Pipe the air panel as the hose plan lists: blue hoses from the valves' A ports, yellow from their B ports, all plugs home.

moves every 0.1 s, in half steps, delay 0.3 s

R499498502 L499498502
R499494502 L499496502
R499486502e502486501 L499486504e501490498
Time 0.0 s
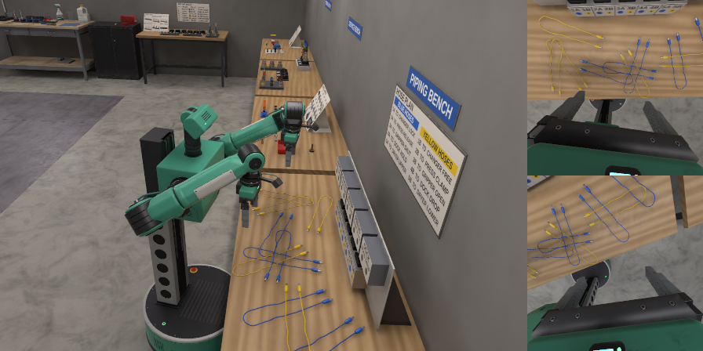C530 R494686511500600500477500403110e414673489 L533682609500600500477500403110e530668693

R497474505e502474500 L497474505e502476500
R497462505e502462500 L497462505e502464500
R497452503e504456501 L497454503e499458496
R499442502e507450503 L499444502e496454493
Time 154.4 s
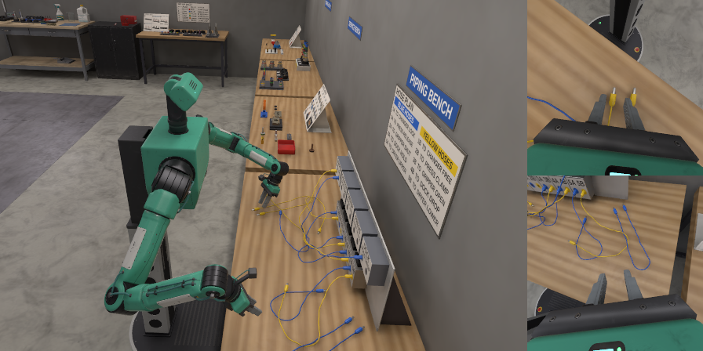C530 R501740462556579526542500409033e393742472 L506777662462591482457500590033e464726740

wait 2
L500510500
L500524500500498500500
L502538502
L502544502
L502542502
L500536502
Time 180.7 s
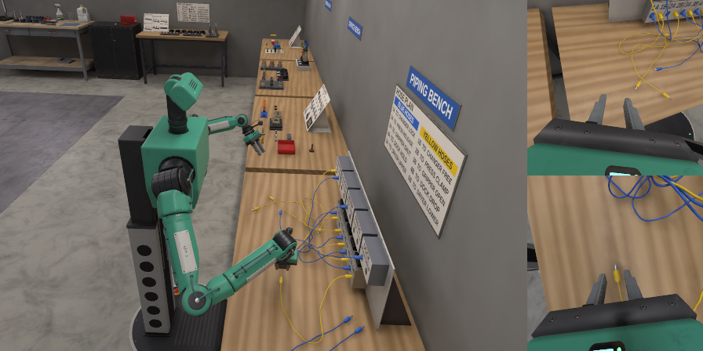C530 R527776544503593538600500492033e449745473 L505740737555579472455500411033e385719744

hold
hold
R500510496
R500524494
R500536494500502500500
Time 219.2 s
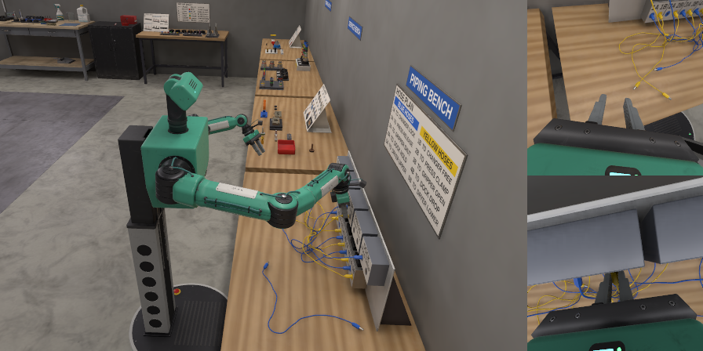C530 R595735585526596499498499400013e520681514 L505740737555579472455500411033e385718744

R498500498500500496500
hold
hold
hold
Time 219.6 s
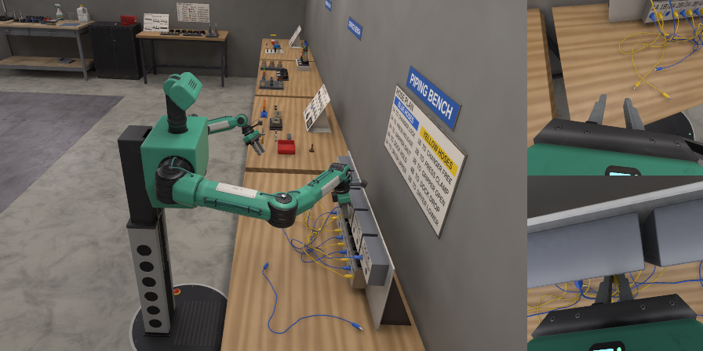C530 R595736585527596499498500400013e520682514 L506740737555579472455500411033e385718744

hold
R500498498
R502498498
R506498498500500498500
R510498498
R512498498
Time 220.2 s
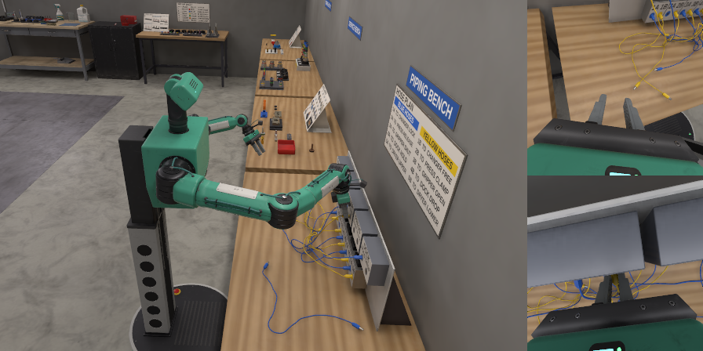C530 R595736585527596499498500400013e520682514 L505740737555579472455500410033e385719744

R516498498
R518498498
R520498496
R520498496
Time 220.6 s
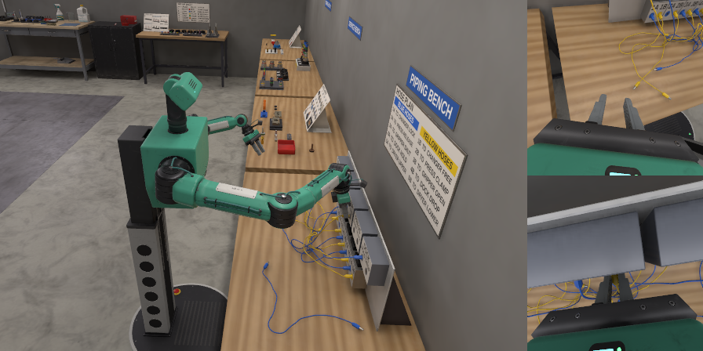C530 R595735585526597499498500400013e520682515 L505740737555579472455500411033e385718744

hold
hold
hold
R508498498
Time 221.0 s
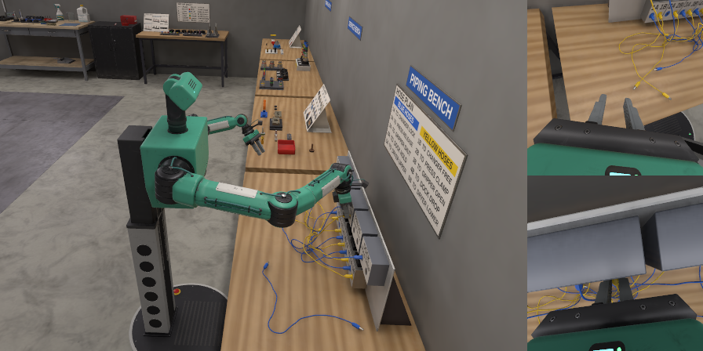C530 R596736585525597499498500400013e520682516 L505740737555579472455500411033e385718744

R500498498
hold
R500496498
R500496498
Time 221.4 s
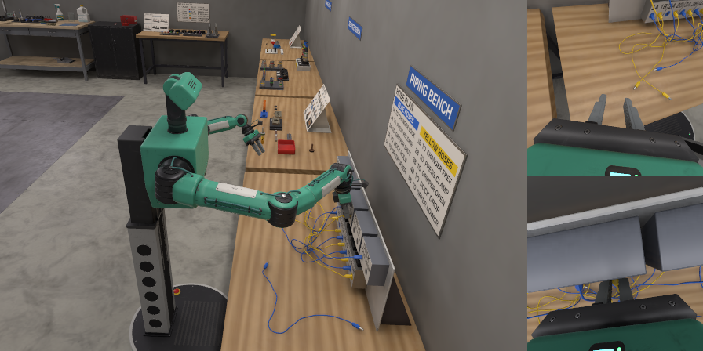C530 R596736585526596499498500400013e520682515 L506740737555579472455500411033e385718744

hold
R498498498500500500500
hold
hold
hold
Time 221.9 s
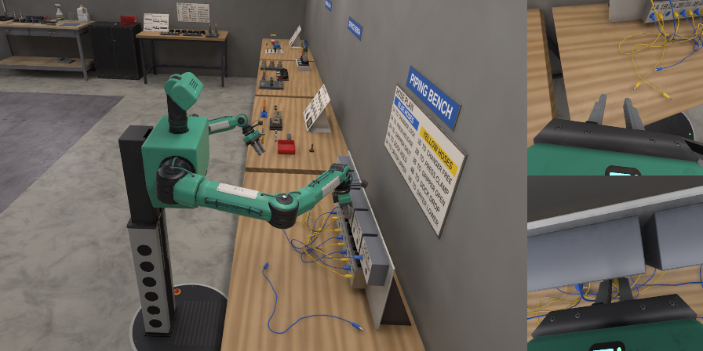C530 R596736585527596499498500400013e520682515 L505740737555579472455500410033e385719744

R498498498500500500520
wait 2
R496498498
hold
R488490496502500498500
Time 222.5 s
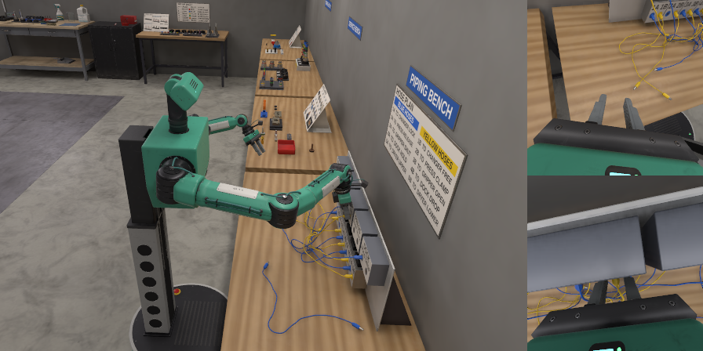C530 R596736585527596499498499400033e520682515 L505740737555579472455500410033e385719744

R474482496
R454470497
R438464495
R424476477500504498500
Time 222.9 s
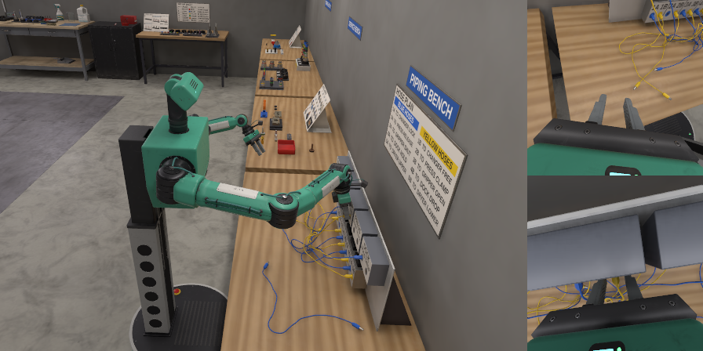C530 R594734585527596500498500400033e519681512 L506740737555579472455500411033e385719744

R413496453500510498500e473498428
R423514423500514498500e463502415
R444522401500518496500
R466524383500522496500
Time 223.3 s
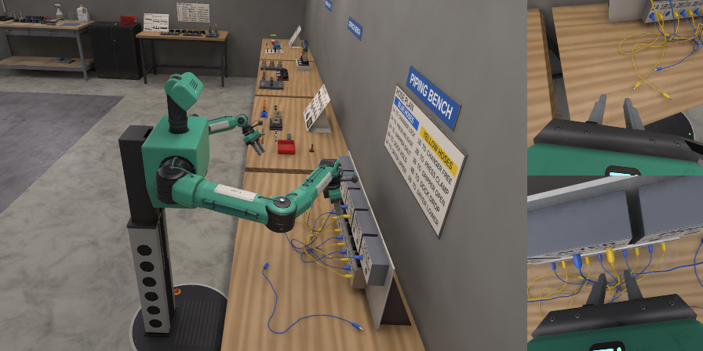C530 R581730582529596499496500400033e515680500 L505740738555579472455500411033e385719744

R484520374498524496500
R492516374498522496500e445502425
R496512376498522496500e443498429
R500508374498522496500e445500439
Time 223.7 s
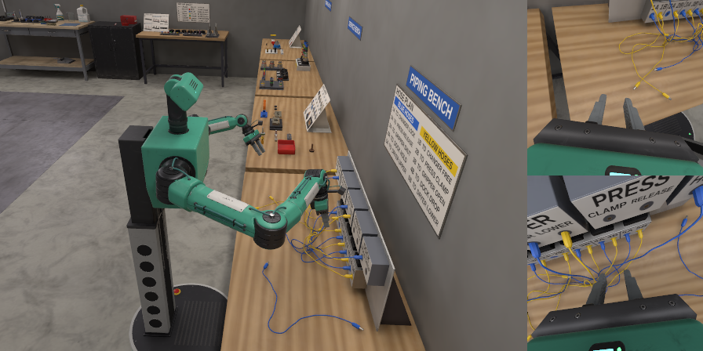C530 R571734560531595495482501402033e505682481 L505740737555579472455500411033e385719744

R506506374498524494500e447498445
R512502372498524494500
R514500374498522496500
R518502374496522494500
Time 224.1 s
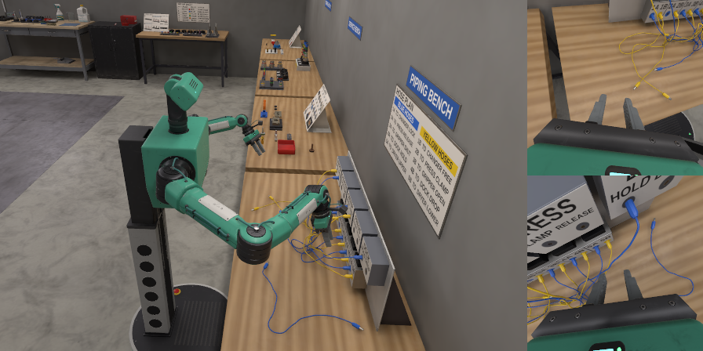C530 R572737530534593487464500407033e493682467 L505740737555579472455500411033e385718744

R520512378496522494500
R524544402498518496500e480510486
R529580431498512498500e504522506
R533604453498508498500e514534516
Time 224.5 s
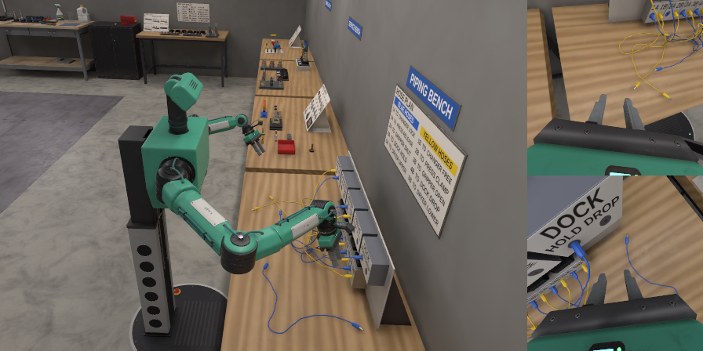C530 R576738507534592481451500413033e483683459 L505740737555579472455500411033e385719744

R533608465498506498500
R530598471498504498500
R526588476500504498500
R520572482500504498500
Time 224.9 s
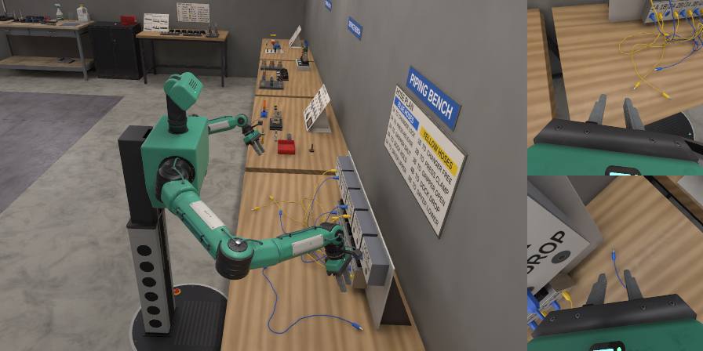C530 R583755493533591477443500418033e485689461 L505740737555579472455500410033e385719744

R514560488
R508546494
R504534496500500498500
R502518498e510506510
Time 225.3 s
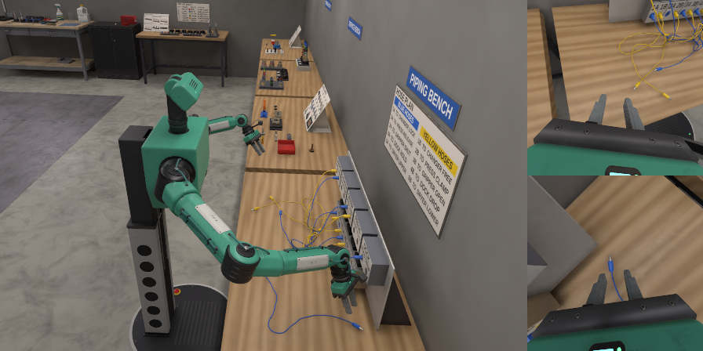C530 R588773488533591475441500420033e488696466 L505740737555579472455500410033e385719744

hold
hold
hold
hold
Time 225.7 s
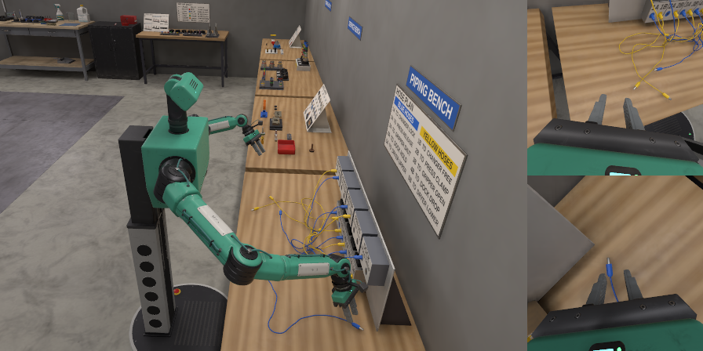C530 R589779487534591475441500420033e489698467 L505740737555579472455500411033e385718744

R498500500
R498500502
R500498502
hold
hold
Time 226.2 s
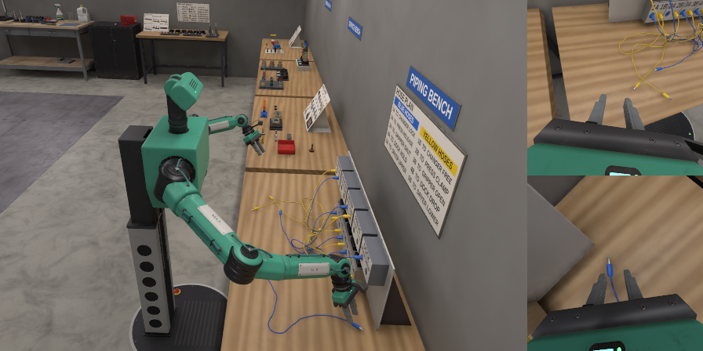C530 R589779487534591475441500420033e489698468 L505740737555579472455500410033e385718744

hold
R504514502500502500500
R510532502500504500500
R512544504498506500500
R514544502
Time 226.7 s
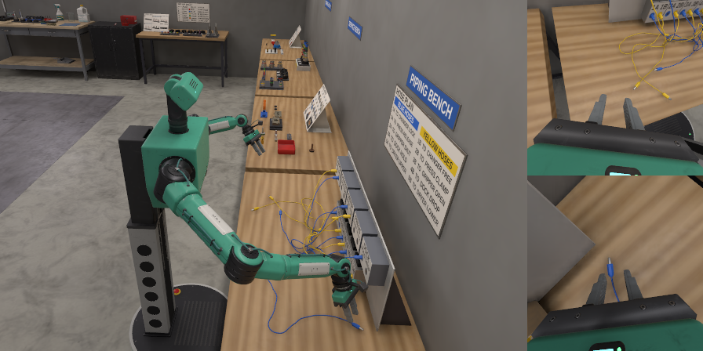C530 R590779488534591475440500420033e490699468 L505740737555579472455500411033e385718744

R510538504
R506526500
R502512498
hold
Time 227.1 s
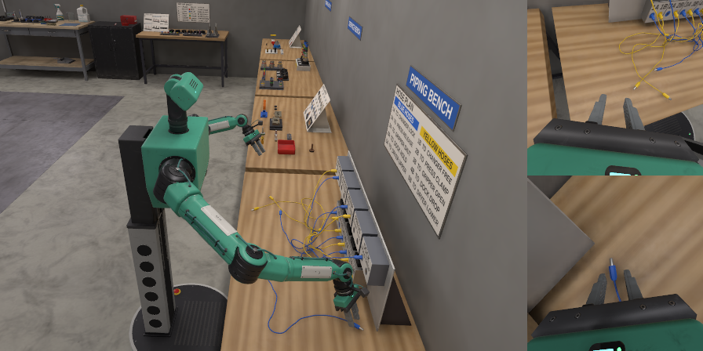C530 R593790489533591474438499421033e494704474 L506740737555579472455500410033e385718744

hold
hold
R498500500500502500467
hold
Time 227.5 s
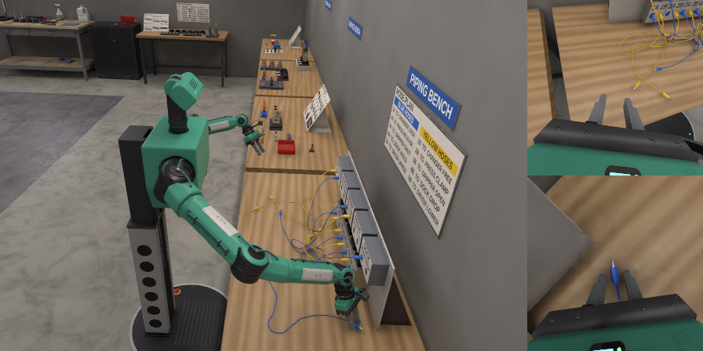C530 R594791488533591474438500421033e494705475 L505740737555579472455500411033e385718744

hold
hold
R496498498
R490486500
